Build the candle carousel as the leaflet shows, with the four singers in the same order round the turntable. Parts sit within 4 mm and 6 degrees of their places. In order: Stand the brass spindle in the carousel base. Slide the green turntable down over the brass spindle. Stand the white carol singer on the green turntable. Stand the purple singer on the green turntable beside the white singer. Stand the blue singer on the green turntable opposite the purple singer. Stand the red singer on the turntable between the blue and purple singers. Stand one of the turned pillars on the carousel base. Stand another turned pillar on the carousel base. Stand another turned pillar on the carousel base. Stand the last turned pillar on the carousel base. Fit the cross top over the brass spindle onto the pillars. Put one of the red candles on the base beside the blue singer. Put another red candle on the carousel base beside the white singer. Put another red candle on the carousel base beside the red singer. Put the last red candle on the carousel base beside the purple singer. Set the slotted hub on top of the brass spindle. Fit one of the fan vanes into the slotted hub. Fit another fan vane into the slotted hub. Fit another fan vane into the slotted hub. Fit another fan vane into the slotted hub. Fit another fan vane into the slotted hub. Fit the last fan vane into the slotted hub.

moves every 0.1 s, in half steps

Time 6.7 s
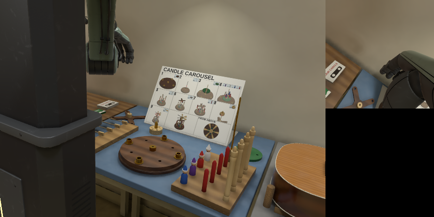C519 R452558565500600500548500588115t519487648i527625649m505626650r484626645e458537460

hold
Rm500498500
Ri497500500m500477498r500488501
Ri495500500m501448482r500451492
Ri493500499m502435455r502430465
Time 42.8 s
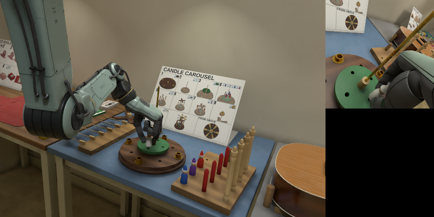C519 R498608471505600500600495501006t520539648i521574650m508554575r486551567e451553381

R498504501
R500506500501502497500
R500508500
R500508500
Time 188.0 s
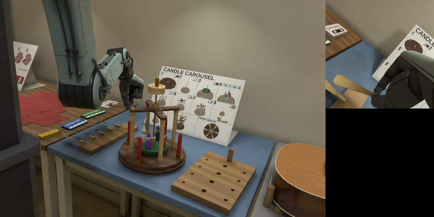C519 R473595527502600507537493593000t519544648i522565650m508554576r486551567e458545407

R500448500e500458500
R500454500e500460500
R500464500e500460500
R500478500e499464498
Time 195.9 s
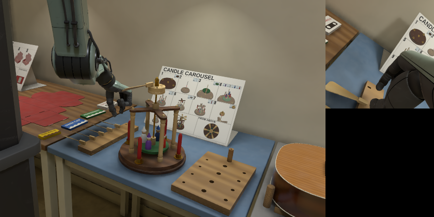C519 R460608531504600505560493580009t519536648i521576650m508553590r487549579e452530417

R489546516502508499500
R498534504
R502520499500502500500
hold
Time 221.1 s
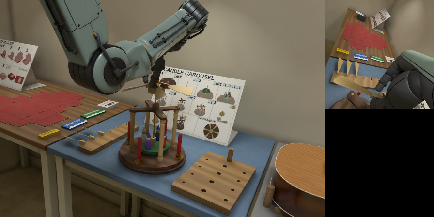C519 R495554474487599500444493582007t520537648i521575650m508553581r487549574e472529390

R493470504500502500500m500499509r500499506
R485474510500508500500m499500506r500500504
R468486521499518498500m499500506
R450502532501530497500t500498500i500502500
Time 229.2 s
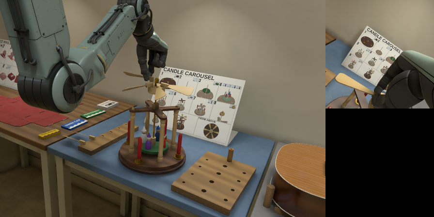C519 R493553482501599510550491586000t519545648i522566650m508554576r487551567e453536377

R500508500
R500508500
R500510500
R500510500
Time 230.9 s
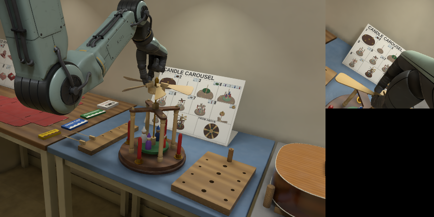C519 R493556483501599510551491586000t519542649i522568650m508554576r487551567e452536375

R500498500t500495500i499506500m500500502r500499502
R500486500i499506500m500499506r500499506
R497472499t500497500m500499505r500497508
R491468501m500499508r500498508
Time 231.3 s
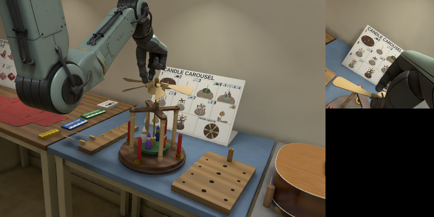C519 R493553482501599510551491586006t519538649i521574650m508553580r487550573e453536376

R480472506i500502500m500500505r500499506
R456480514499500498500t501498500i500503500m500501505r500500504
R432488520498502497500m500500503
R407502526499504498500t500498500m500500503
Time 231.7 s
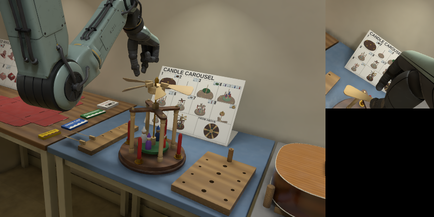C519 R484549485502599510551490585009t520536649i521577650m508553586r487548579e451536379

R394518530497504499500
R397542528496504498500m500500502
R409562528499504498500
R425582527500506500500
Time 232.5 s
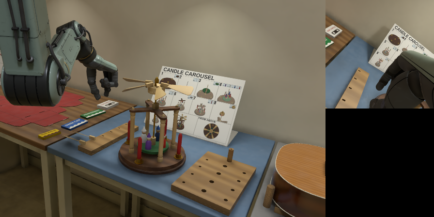C519 R449580496505600506558492581010t519536648i521577650m508552589r487548579e442536380

R462612510501504502500
R468604509501506502500
R472594508
R480580506503502501500
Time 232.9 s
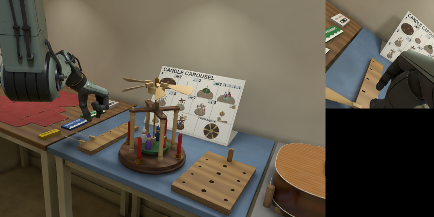C519 R441603498505600505561493579010t519536648i521577650m508552589r487548579e440535384

R487564506503502501500
R495546503500502500500
R502530503
R504516502
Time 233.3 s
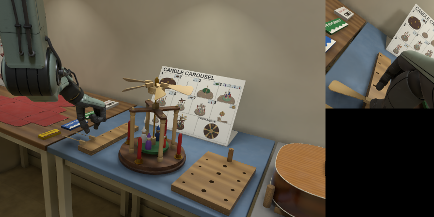C519 R440614499506600506562492578010t519536648i521577650m508552589r487548579e438533389

R502506499
hold
hold
R498514501501500502500
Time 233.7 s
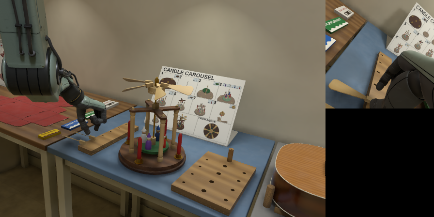C519 R440615499505600506562492578010t519536648i521577650m508552589r487548579e438533389

R498528501
R499530503
R499522503t500501500i500498500
R500512500t500504500i500495500
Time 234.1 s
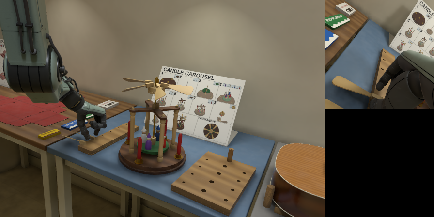C519 R439621500505600506562492578010t519536648i521577650m508552589r487548579e438532391

hold
Rt500504500i500495500
R500502500t500504500i501495500
R500502500t500504500i501495500
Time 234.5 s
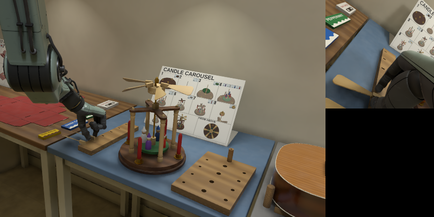C519 R439621500505600506562492578002t520540649i521571650m508552589r487548579e438532392

Rt500504500i501494500
Rt500504500i500495500
Rt500499500i500494500
Rt501505498i501495498
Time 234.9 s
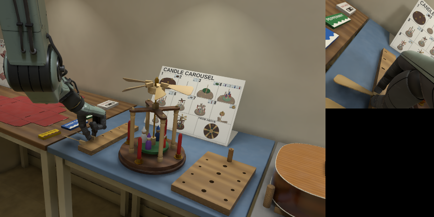C519 R439621500505600506562492578000t519542649i522566651m508552589r487548579e438532392

Rt501511496i502490495m500500496r500500497
R500496500t502518494i503487494r500500496
R498490501t501516495m500500496
R498480501m500500496r500500497
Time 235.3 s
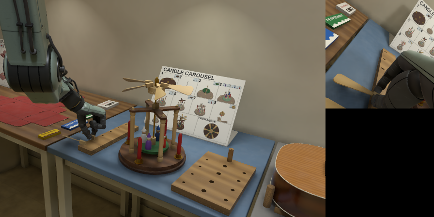C519 R439620500505600506562492578000t520544648i523565650m508553585r487549576e438532391

R501468502500502500500t501514496i501486495m500500496r500500497
R505456504500504500500m500500496r500500497
R509446506500506500500t502513496m500500496r500501497
R521430515500512500500m500500496r500501497
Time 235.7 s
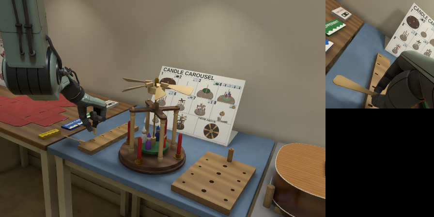C519 R440611500505600506564492576000t519544648i522566650m508553580r487549572e438533389

R535416521500518500500
R544406524498522501500m500501497r500501497
R550400523497524499500
R556400521499526498500
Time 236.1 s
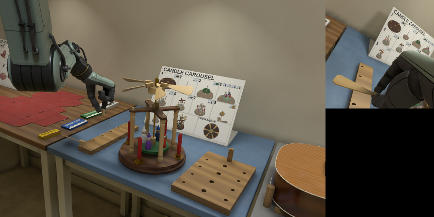C519 R449591505505600505575492565000t519544648i522566650m508554576r487550569e439532393

R559402517500528500500r500502499
R564406511500530500500
R570408505500530500500
R578414495500532500500
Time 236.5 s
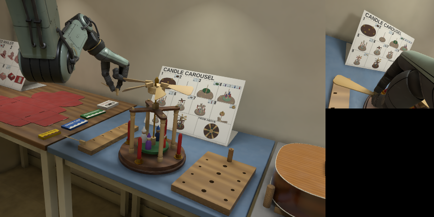C519 R464570508506600505588493547000t519544648i522566650m508554576r487552568e442528401

R584418482500534500500
R585424469500534500500
R583432459500534500500
R577442453502532499500
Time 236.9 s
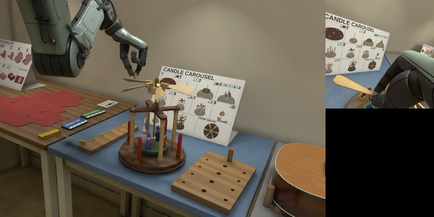C519 R480554503506600505596493527000t519544648i522566650m508554576r487552568e447526405

R571450452502530499500
R565462453500528500500
R557474459500524500500
R546488468499518498500
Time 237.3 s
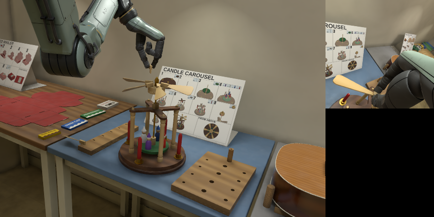C519 R496544491506600506600494503000t519544648i522566650m508554576r487552568e452526405

R534498476499512498500
R520510487
R507520496
R500514500499502498500
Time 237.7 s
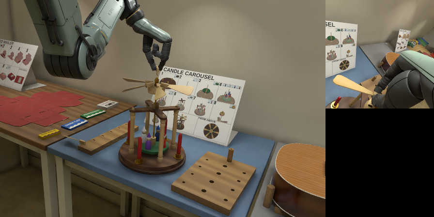C519 R501546488507600505600493498000t519544648i522566650m508554576r487552568e453527404

R500504500
hold
hold
R500502500
R500508500502500499500
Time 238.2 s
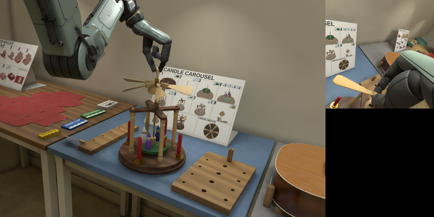C519 R501546488508600505600493497000t519544648i522566650m508554576r487552568e453527404

R499510498503500498500
R499512498504502500500
R499512498504502500500
R499510498503500498500
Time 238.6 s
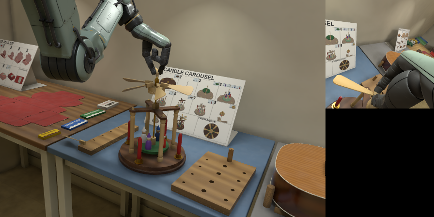C519 R501549488508599507600492496000t519544648i522566650m508554576r487552568e452528402

R499510498503500498500
R499510498503502498500
R499512498
R499512498502500499500
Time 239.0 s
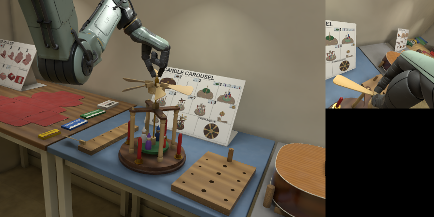C519 R501551488510599509599490495000t519544648i522566650m508554576r487552568e452529400

R499512498502500499500
R499510498t504513495
R500508500
R498508501
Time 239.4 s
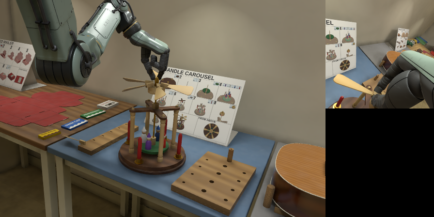C519 R501554487511599510599490495000t520544648i522565650m508554576r487552568e451529398

R498508501
R500508500
R500510500
R502508499
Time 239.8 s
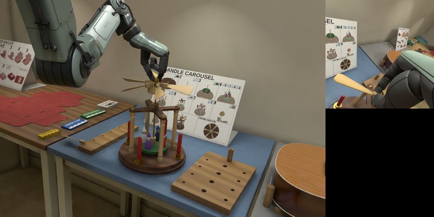C519 R501556488511599510599490495000t520544648i522565650m508554576r487552568e451530398

hold
hold
hold
R497500499500494500500
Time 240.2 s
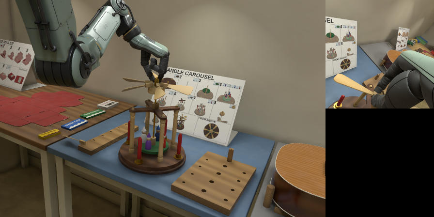C519 R501556488510599510599490495000t520544648i522565650m508554576r487552568e451530398

R496500498500486500500
R495500496500476500500
R492500495500468500500
R491498497500460500500
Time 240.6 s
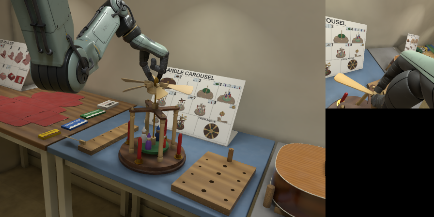C519 R499556487509599511599490512000t520544648i522565650m508554576r487552568e451532392

R491498497500454500500
R490500492502448499500t502514496
R489502490503446501500
R491500489501448502500
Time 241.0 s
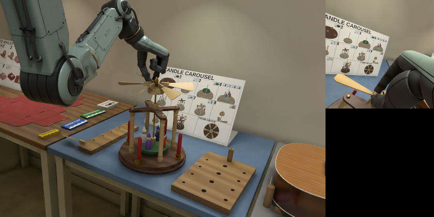C519 R497556486504599514587490549000t520544648i522565650m508554576r487552568e451535381

R494498490500450500500
R495500492500456500500
R495502492501462502500
R496500493501468502500
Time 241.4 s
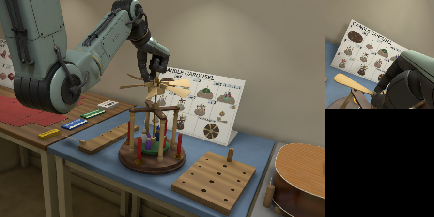C519 R495556483499599514565490575000t520544648i522565650m508554576r487552568e452536375

R498500494501476502500
R500500496500482500500
R498500497500488500500
R499500498500494500500
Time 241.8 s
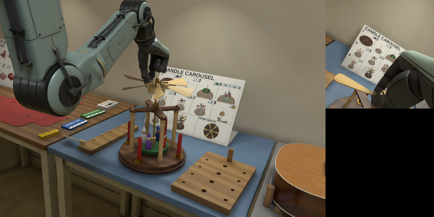C519 R494556482497599514553490584000t520544648i522565650m508554576r487552568e452537374

hold
hold
Rt502510497i502489496
Rt501503499i501496499
Rt500499500i500501500
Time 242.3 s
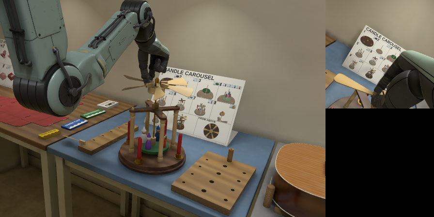C519 R494556482497599514552490585000t520544648i522566650m508554576r487552568e452537374

hold
Ri500501500
Rt500499500i500501500
Rt500497500i499503500
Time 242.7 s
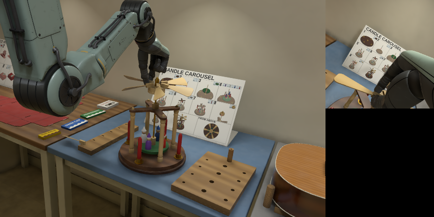C519 R494556482497599514552490585000t520542648i522568650m508554576r487552568e452537374

R500496500t500494500i499507499m500499503r500498503
R500484500m500497505r500497507
R500472500t500498500i499504500m500499508r500497508
R491468501m500500505r500498507
